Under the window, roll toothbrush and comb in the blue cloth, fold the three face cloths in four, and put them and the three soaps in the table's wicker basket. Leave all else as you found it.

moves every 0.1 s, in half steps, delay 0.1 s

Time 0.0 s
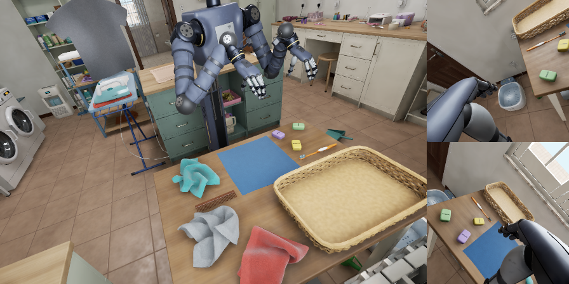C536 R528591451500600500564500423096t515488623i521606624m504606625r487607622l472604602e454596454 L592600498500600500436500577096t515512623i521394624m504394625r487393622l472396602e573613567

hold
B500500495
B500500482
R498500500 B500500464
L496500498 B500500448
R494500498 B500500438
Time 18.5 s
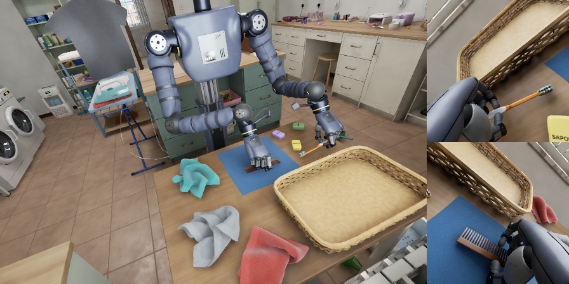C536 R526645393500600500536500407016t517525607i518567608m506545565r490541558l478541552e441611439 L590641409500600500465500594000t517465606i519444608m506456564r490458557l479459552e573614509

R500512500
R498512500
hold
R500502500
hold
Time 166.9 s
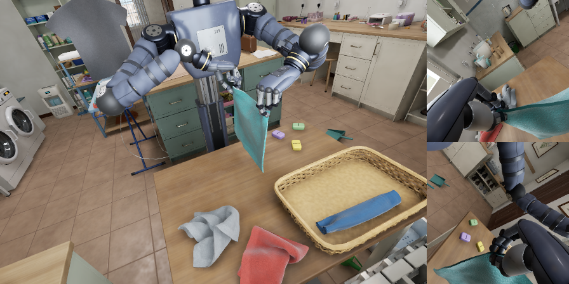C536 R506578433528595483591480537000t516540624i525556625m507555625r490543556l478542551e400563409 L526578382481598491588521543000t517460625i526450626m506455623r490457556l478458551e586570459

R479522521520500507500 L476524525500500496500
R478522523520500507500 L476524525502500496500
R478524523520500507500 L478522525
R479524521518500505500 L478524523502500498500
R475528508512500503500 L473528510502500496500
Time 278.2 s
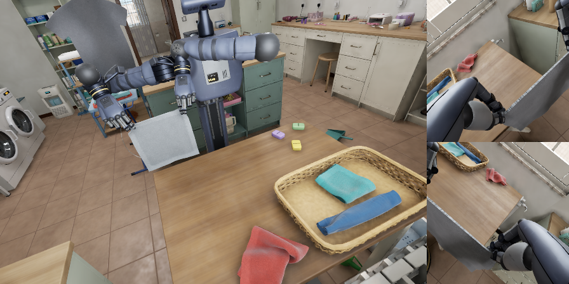C536 R405590409506599516555510417000t516547624i528551626m506544623r490543556l478542551e353571485 L455590428485599508486490598000t511462626i519450625m506450626r490457556l478458551e538546436

hold
hold
R507498478498500498500 L509498479e512480505
R517498457496500498500 L517500457498500500500e526466508
R522500445496500498500 L521500447496500500500e527462510
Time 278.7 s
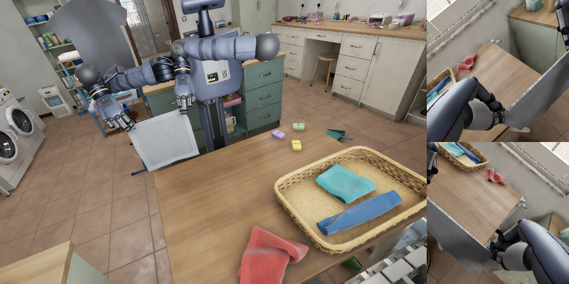C536 R406590406507599515555509417000t516547624i528551626m506544623r490543556l478542551e353570481 L456590426485599507486490599000t511462626i519450625m506450626r490457556l478458551e541543437

R520502445496500498500 L523500447496500500500e525466510
R517508451496500498500 L521506451496500500500e522482505
R515514457 L519512457496500500500
R515518457496502500500 L517518459
R517518455496502498500 L519520455496498500500
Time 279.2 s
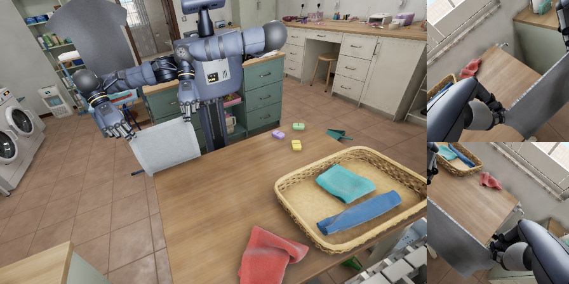C536 R411593393508599513555506417000t516547624i528551626m506544623r490543556l478542551e353567470 L461592413486599504486494599000t511462626i519450625m506450626r490457556l478458551e546540438

R517518455496500498500 L519520455
R517520457496500498500 L519520457496500500500e516526495
R515524457 L517522459
R515528459496500500500 L517528459496500500500
R515530459496500498500 L519530459
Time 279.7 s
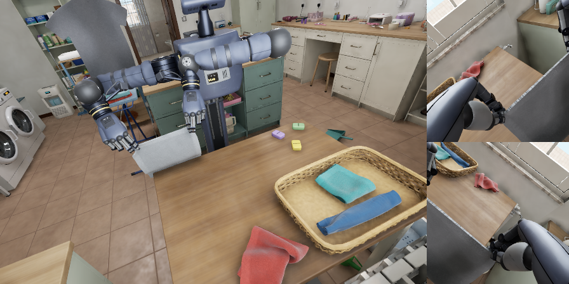C536 R416598381510599510555503416000t516547624i528551626m506544623r490543556l478542551e354564461 L465598401486599501485497599000t511462626i519450625m506450626r490457556l478458551e549546437

R515530461496502498500 L517530461
R513530461496502498500 L517530461496500500500e510532497
R515530461 L517532461e508548495
R515530461496500498500 L516532463494498500500e512550497
R512530463494500498500 L516530465494498500500e510540499
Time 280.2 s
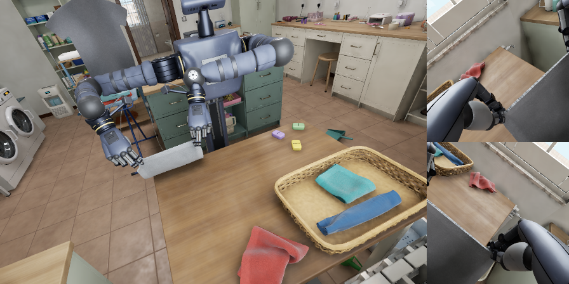C536 R420607371512599508554500416000t516547624i528551626m506544623r490543556l478542551e356563452 L469607390487599498485500599000t511462626i519450625m506450626r490457556l478458551e551556436

R510532467492502497500 L516530465494498500500e506542498
R510530467492502497500e503498490 L514530467494498500500e506544500
R512530467494502496500 L514532467492500499500e508538503
R512528467496500496500e510502475 L514528469492500499500e506536502
R507518478496500498500 L511518479
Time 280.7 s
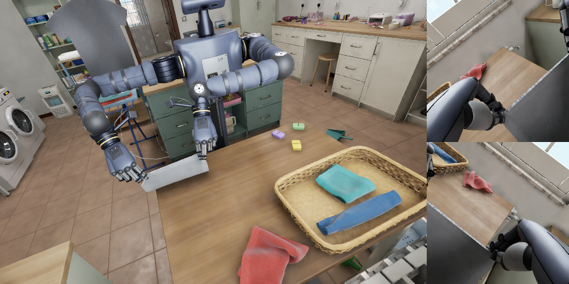C536 R423615362515599503553494416000t516547624i528551626m506544623r490543556l478542551e359562446 L472615381487599492484506599000t511462626i519450625m506450626r490457556l478458551e552566436

hold
hold
hold
hold
hold
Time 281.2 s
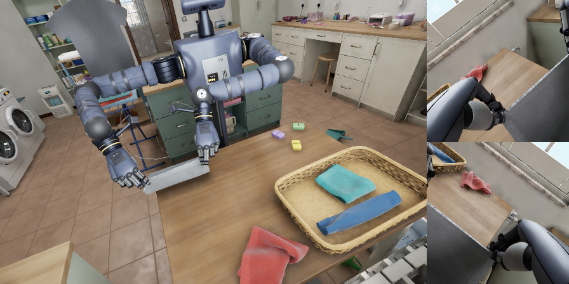C536 R424616360516599501553493416000t516547624i528551626m506544623r490543556l478542551e359563445 L473617380488599491484507598000t511462626i519449625m506450626r490457556l478458551e552567436

R498500502498500500500 L500500502
R491502517492502495500 L495500518490498499500e502520502
R484504535485504491500 L488502535482498499500e502536504
R481504545481504487500 L485504545478496499500e494540504
R481506547481502487500 L485506547476496496500e490544505
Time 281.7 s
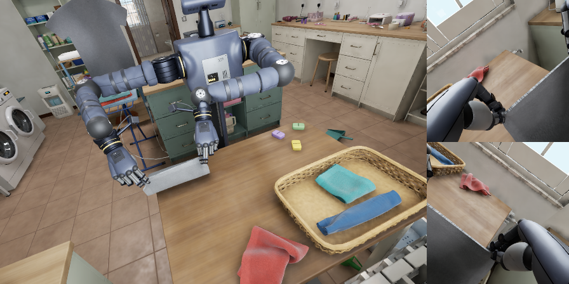C536 R422617364520598494551484416000t516547624i528551626m506544623r490543556l478542551e355563455 L471617384488598483483515597000t511462626i519449625m506450626r490457556l478458551e552573436

R481514547483502489500 L483514549478496495500e484550507
R479522549483502489500 L483522549480498497500e479552509
R479524553483502489500 L483526551482498497500e479558513
R479524553485502489500 L483524551482498497500e475556514
R481526549487504489500 L483526549482498497500e477554517
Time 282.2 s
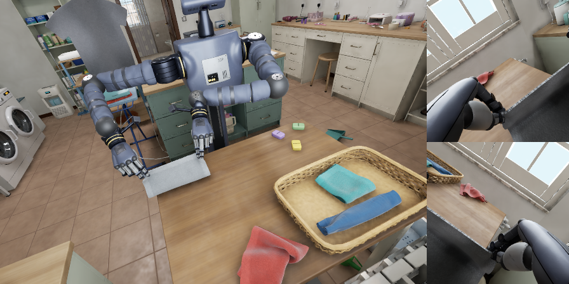C536 R417622377529593478547466419000t516547624i528551626m506544623r490543556l478542551e352565475 L467622396492593464481534592000t511462626i519449625m506450626r490457556l478458551e546588439

R481528543487504491500 L485528543484498497500e477556521
R483530539487502491500 L485530541484498497500e476558525
R486528535487502491500 L488528537486498497500e478552523
R492516524490500493500 L492518524490498499500e487532515
hold
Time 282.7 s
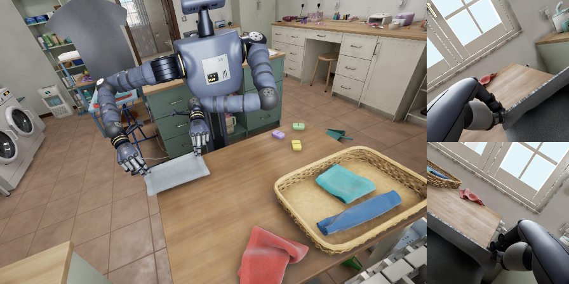C536 R413629387536587466542453422000t516547624i528551626m506544623r490543556l478542551e356580493 L463629407495587451480547586000t511462626i519450625m506450626r490457556l478458551e541601445

R502500500 L502502500
hold
hold
hold
hold
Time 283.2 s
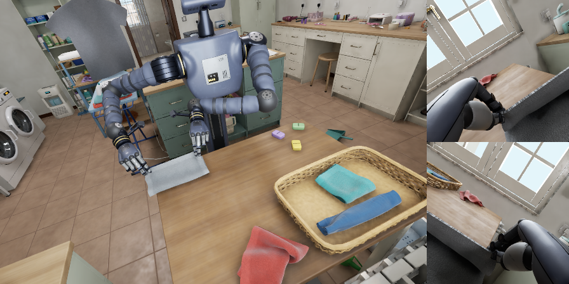C536 R413629388537586466542452423000t516547624i528551626m506544623r490543556l478542551e356581493 L463629407495587450480548585000t511462626i519450625m506450626r490457556l478458551e541601445

hold
hold
R495512512496502498500 L501512508498508500500e513516509
R492522526494502496500 L501522518494516500500e527532518
R494526532492500495500 L500526526492520499500e533538524
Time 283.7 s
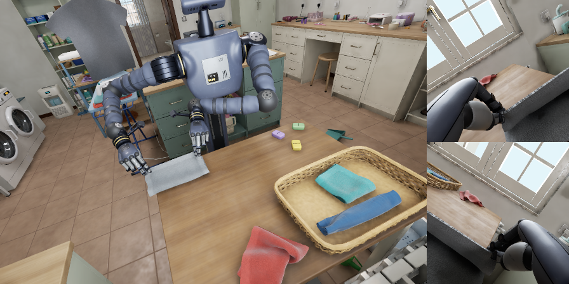C536 R413631389537586464541450423000t516547624i528551626m506544623r490543556l478542551e359586498 L462631408493586450483549586000t511462626i519449625m506450626r490457556l478458551e543604446

R496526532492500495500 L502526526492520499500e532538526
R496526526494502496500e535548542 L501528522494518500500e528538530
R495526520494500496500e526528530 L497526520496516500500e524540532
R493524518e519518523 L493524522496516502500e520538533
R493522516496500498500e517514521 L495524522496514502500e518534531
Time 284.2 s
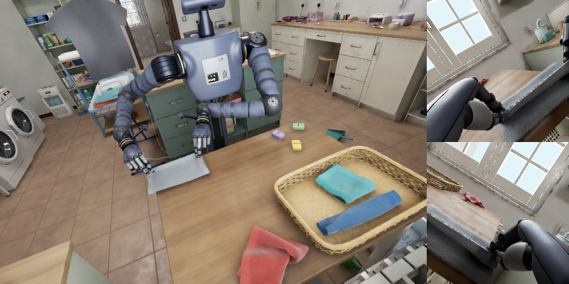C536 R412638396540582459539444427000t516547624i528551626m506544623r490543556l478542551e367596508 L462637414485583447497554584000t511462626i519449626m506450626r490457556l478458551e549614454

R495512510e511508513 L497516514e513522521
Re504504504 L500506506498504500500
R498502500
L502500500
hold
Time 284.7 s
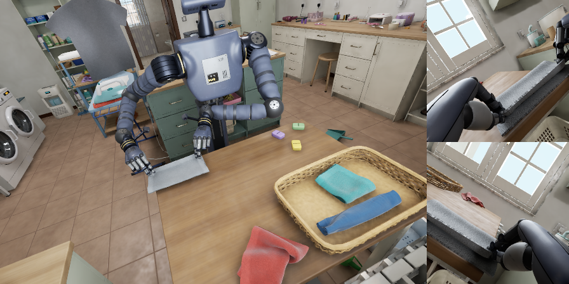C536 R411640398541581458538443427000t516547624i528551626m506544623r490543556l478542551e368598510 L461640416483582446501555583000t511462626i519449626m506450626r490457556l478458551e551617457

hold
R498498502t501520491i492487495m499493496r500500501e498496498 L502500504500504498500t506471488i501514494m499512493l500500501e508504505
R496498504500496500500t500510496i494492497m500499499r500499502l501499503e496492498 L500500506500510496500t505481493i502509497m499506496r500501502l500500503e513506509
R496498504t499491500i496504499m501513502r500499505l501497505e494492498 L500500506500512496500t504501498i503493499m501492499r500502505l501502506
R494500504500494500500t499485501i497511500m501519503r500498505l500498504e494492496 L504500506498514496500t503508499i500488500m503488500r500502509l501503507e519506509
